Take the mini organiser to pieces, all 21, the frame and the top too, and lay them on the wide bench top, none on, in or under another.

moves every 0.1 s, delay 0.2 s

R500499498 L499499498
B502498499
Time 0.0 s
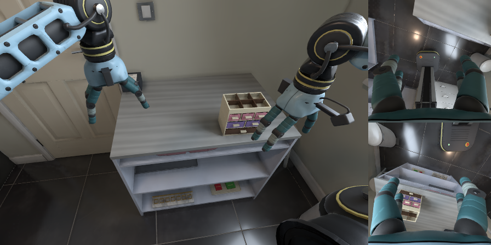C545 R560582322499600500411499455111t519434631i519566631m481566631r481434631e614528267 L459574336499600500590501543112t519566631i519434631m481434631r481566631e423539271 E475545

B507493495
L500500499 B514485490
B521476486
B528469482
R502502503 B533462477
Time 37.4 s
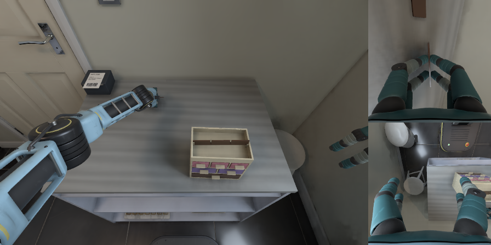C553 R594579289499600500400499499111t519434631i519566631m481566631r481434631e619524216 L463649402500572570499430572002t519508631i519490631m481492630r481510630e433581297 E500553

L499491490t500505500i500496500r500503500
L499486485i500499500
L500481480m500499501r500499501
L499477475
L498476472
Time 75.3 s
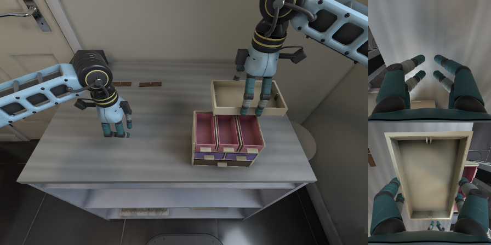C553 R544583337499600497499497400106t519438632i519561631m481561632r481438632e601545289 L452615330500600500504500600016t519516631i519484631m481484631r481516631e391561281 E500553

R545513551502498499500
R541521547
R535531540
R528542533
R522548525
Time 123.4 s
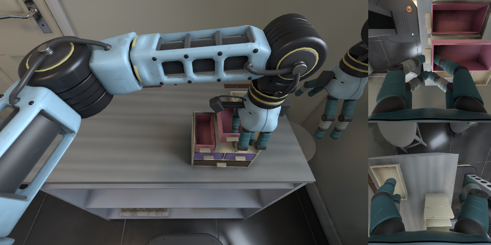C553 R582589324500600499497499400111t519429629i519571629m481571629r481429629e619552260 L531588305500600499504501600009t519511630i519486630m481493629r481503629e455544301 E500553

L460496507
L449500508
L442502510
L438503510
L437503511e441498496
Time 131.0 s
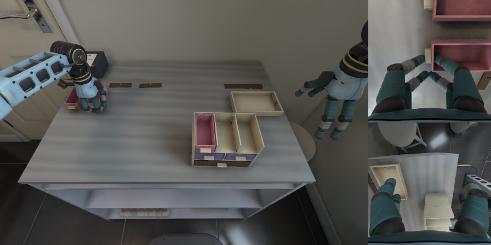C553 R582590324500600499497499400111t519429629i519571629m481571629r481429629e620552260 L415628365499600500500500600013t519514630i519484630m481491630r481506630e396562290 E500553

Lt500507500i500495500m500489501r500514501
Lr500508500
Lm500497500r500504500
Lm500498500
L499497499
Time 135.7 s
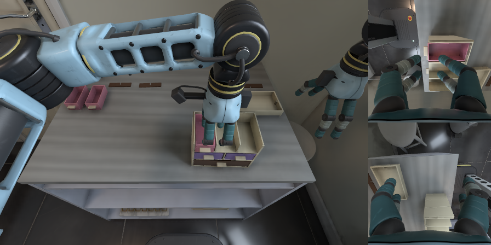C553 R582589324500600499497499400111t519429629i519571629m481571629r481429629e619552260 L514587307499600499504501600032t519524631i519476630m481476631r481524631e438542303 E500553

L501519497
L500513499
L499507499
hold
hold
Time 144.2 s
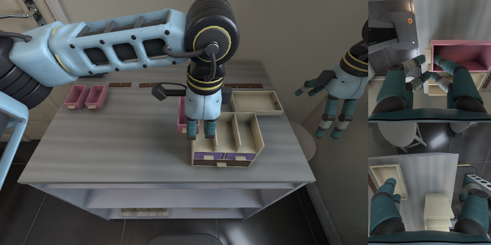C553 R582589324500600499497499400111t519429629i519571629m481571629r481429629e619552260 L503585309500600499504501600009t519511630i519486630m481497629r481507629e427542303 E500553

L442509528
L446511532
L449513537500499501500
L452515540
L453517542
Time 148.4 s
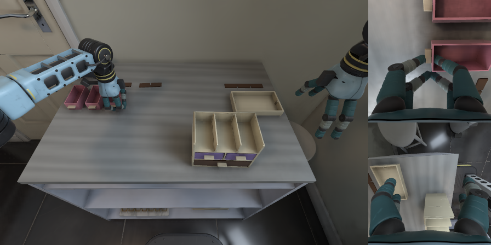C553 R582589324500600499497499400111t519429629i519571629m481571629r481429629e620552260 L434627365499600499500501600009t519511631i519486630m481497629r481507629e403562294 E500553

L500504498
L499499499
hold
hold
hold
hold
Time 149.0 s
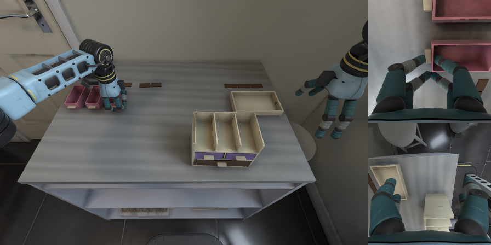C553 R582589324500600499497499400111t519429629i519571629m481571629r481429629e619552260 L434628366499600499500501600008t519511631i519486630m481497629r481507629e403563295 E500553

hold
Lt500493498i500512496m500509496r500491496
Lt500499500i500499500m500501500r500501500
Lt500502500i500498500m500498500r500502500
L500500498t500504500i500496500m500496500r500504500
Lt500511499i500490499m500485500r500510500
Lt500513500i500487500m500483501r500513501
Lt500509500i500492500m500485501
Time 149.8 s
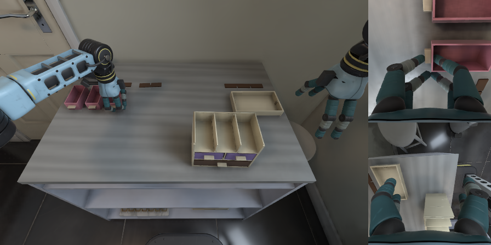C553 R582589324500600499497499400111t519429629i519571629m481571629r481429629e619552260 L434627365499600499500501600014t519513631i519484631m481495629r481510630e403562294 E500553

Li500498500m500491501r500508501
hold
Lm500497500
L500497499m500498500
L500493499
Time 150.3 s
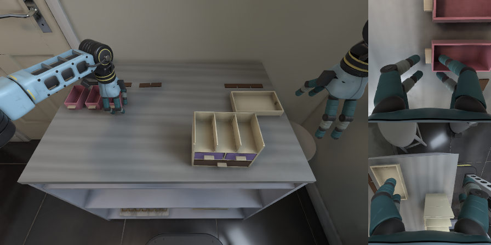C553 R582589324500600499497499400111t519429629i519571629m481571629r481429629e620552260 L434627365499600499500501600034t519525631i519475631m481477631r481523631e403562294 E500553

L500485499
L500477499
L500471499
L500468499
L499470499
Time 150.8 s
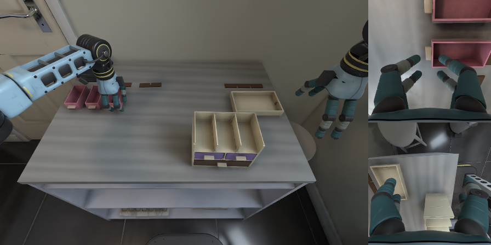C553 R582589324500600499497499400111t519429629i519571629m481571629r481429629e620552260 L434623365499600499500500600033t519525631i519475631m481476631r481524631e403561294 E500553

L499475499
L500482499
hold
hold
hold
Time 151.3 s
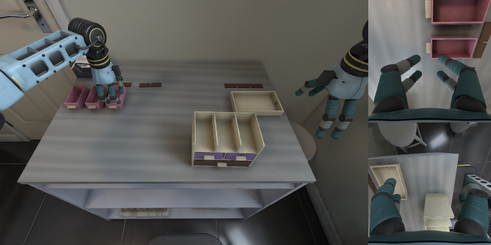C553 R582589324500600499497499400111t519429629i519571629m481571629r481429629e619552260 L434613365499600500500500600033t519525631i519475631m481476631r481524631e402557294 E500553

L499499499
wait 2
Lt500502501i500498501m500498501r500503501
Lt500512503i500488503m500488503r500513503
Lt500523503i500474503m500473503r500527503
Lt500533500i500464500m500464500r500536500
Lt499530498i500468498m500468498r500532498
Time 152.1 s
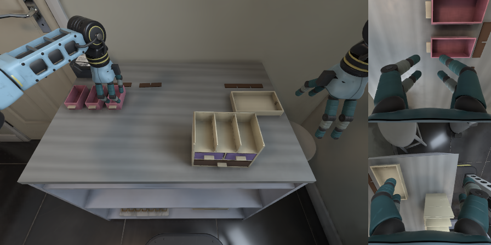C553 R582589324500600499497499400111t519429629i519571629m481571629r481429629e620552260 L434613365499600499500501600039t519527632i519473632m481473632r481527632e402557294 E500553

Lt499521497m500479497
hold
hold
Lr500502499
L502499498t500488500i500511500m500511500r500489500
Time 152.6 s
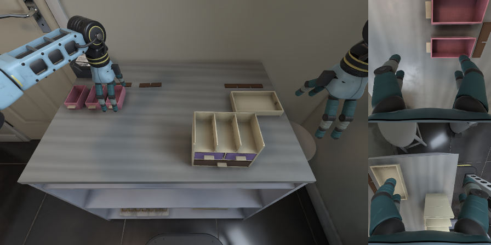C553 R582589324500600499497499400111t519429629i519571629m481571629r481429629e620552260 L434613365499600499500501600112t518565632i519435632m481436632r481564632e402557294 E500553

L505497496500502499500r500489500
L510493492500505499500i500511499m500511499r500490499
L517489488500509500500t500490499i500510499m500510499r500491499
L525484483500513500500t500490499i500510499m500510499r500491499
L533480478500518500500t500489500i500512500m500512500r500489500
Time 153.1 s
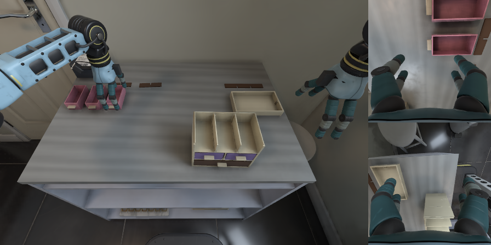C553 R582589324500600499497499400111t519429629i519571629m481571629r481429629e620552260 L436612364500600499503501600092t518554632i519446631m481446631r481555632e402556294 E500553

L539476474500521500500t500488500i500512500m500512500r500489500
L543474471499523500500t500488500i500512500m500513500r500488500
L546473470499524500500t500488500i500512500m500512500r500489500
L547473470499524499500t500488500i500512500m500512500r500489500
L547473471499524499500t500488500i500512500m500512500r500488500
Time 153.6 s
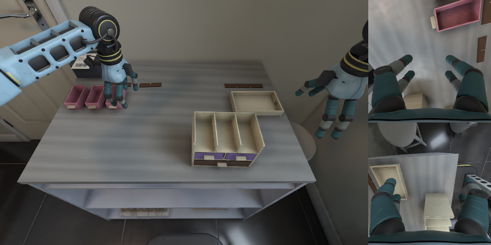C553 R582589324500600499497499400111t519429629i519571629m481571629r481429629e619552260 L450604356499600500527500596059t518537631i519461631m481462631r481540631e402554294 E500553

L547474471499524499500t500488500i500512500m500512500r500488500
L547475471499524500500t500489500i500512500m500512500r500488500
L548477471500525500500t500495500i500505500m500505500r500488500
L549480472500525500500t500497500i500505500m500505500r500494500
L550482474500525499500i500501500m500501500
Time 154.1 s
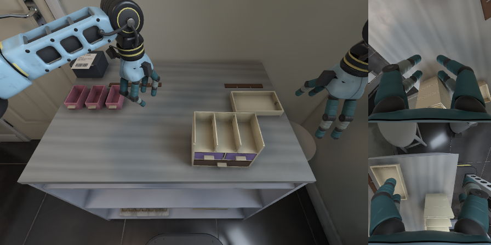C553 R582589324500600499497499400111t519429629i519571629m481571629r481429629e619552260 L470593344499600500559501581024t518519631i519479631m481479631r481522631e409550298 E500553

L551485475499524499500t500495498i500507498m500507498r500495498
L552488475499524499500t500499500i500503500m500502500r500498500
L553491476500524499500t500497499i500505499m500505499r500494498
L554494477500524499500t500502501i500500501m500500501r500500501
L554496478500524500500
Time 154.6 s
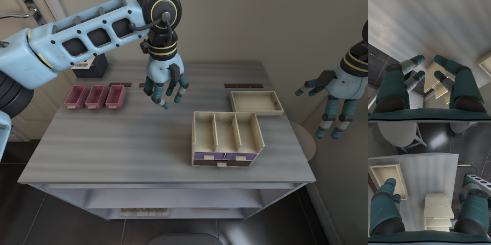C553 R582589324500600499497499400111t519429629i519571629m481571629r481429629e619552260 L488588335499600499580501560017t518516630i519483630m481483630r481517631e418547301 E500553

L555497478500524500500r500502501
L555498478500524500500m500499500
L555498478500524499500
L555498479500524499500
L553498479500524499500
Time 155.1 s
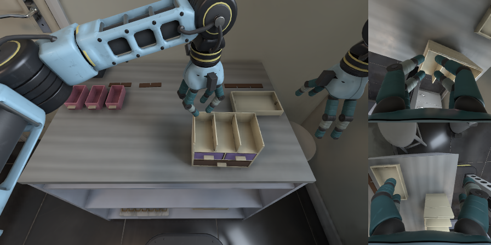C553 R582589324500600499497499400111t519429629i519571629m481571629r481429629e619552260 L509586327498600499595502532018t518517631i519483631m481483631r481517631e435545304 E500553

L546499482501522499500
L533499486501519499500
L523500490501514499500
L517502492500509499500
L515507493
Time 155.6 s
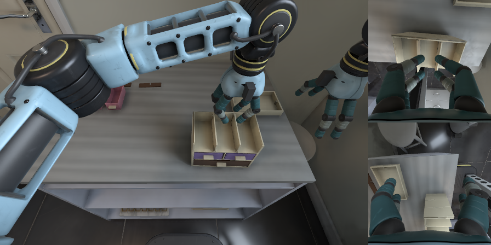C553 R582589324500600499497499400111t519429629i519571629m481571629r481429629e619552260 L527586320498600500600502503019t518517631i519483631m481483631r481517631e453544302 E500553

L512513495
L508516496
L504517497
L500514498
L499509498
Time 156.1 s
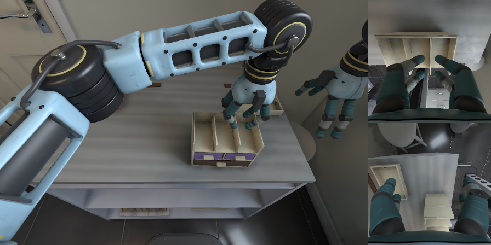C553 R582589324500600499497499400111t519429629i519571629m481571629r481429629e619552260 L533590318499600500600501497019t518517631i519483631m481483631r481517631e458545300 E500553

hold
hold
L499500499
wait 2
L499501499
L499503499
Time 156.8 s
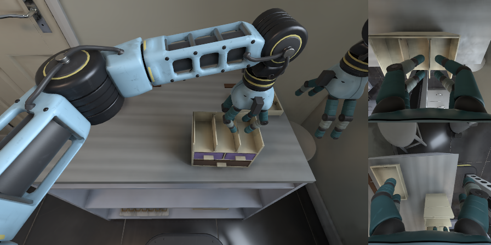C553 R582589324500600499497499400111t519429629i519571629m481571629r481429629e619552260 L533593318499600500600501497019t518517631i519483631m481483631r481517631e458547300 E500553

L499505499
L499507499
L499507499
L499507499
L499507499
L499507499
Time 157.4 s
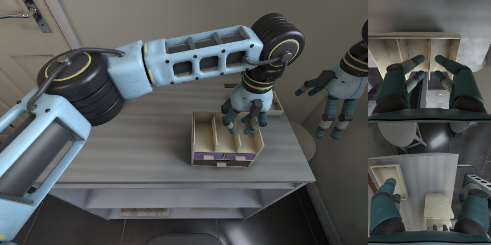C553 R582589324500600499497499400111t519429629i519571629m481571629r481429629e619552260 L533595318499600500600501497019t518517631i519483631m481483631r481517631e458548300 E500553

L499508499
L499508499
L499508499
L498507499
L498506499
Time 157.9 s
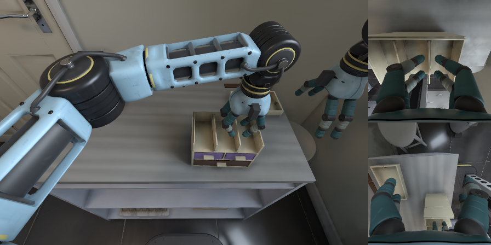C553 R582589324500600499497499400111t519429629i519571629m481571629r481429629e619552260 L533598318499600500600501497019t518517631i519483631m481483631r481517631e458549301 E500553

hold
hold
hold
hold
Lt500495500i500506500m500505500r500494500
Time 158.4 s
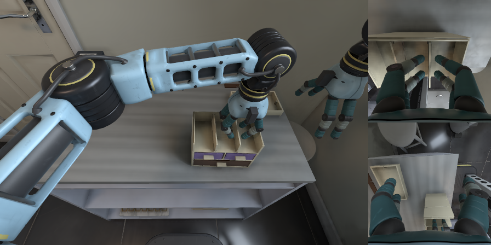C553 R582589324500600499497499400111t519429629i519571629m481571629r481429629e619552260 L533600318499600500600501497019t518517631i519483631m481483631r481517631e458550301 E500553

hold
Lt500495500
Lt500495500i500506500m500505500r500494500
Lt500495500i500506500m500505500r500494500
Lt500495500i500506500m500505500r500494500
Lt500494500i500505500m500505500r500494500
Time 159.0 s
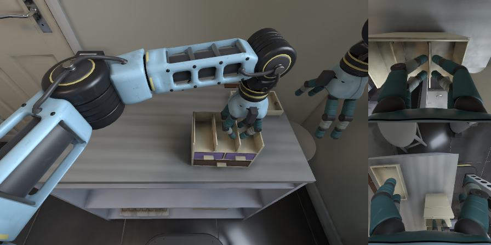C553 R582589324500600499497499400111t519429629i519571629m481571629r481429629e619552260 L533600318499600500600501497005t518511631i519490631m481488631r481511631e458550301 E500553

Lt500497500i500501499m500505500r500499499
Lt500497498i500506497m500503498r500495497
Lt500493496i500514494m500511495r500488494
Lt500488494i500520490m500517491r500480490
Lt500487494i500521489m500519490r500479490
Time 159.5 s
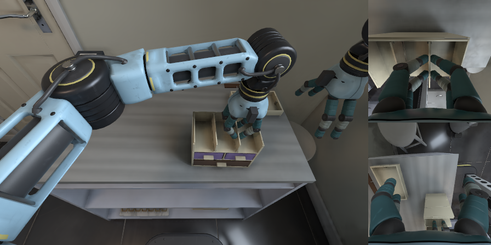C553 R582589324500600499497499400111t519429629i519571629m481571629r481429629e619552260 L533600318499600500600501497000t518508631i519492632m481492631r481508631e458550301 E500553

Lm500518490
Lr500481490
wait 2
L499497499
L499495499
L499493498
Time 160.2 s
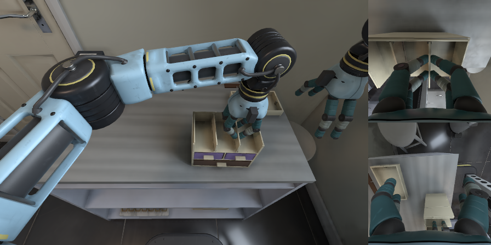C553 R582589324500600499497499400111t519429629i519571629m481571629r481429629e619552260 L533600318499600500600501497000t518506631i519493631m481493631r481506631e458550301 E500553

L499492498
L499492498
L499493499
L499493499
L499492499
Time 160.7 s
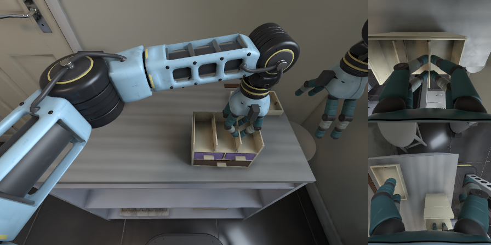C553 R582589324500600499497499400111t519429629i519571629m481571629r481429629e619552260 L533598318499600500600501497000t518506631i519493631m481493631r481506631e458549301 E500553

L499492499
L499492499
L499492499
L499492499
L499492499
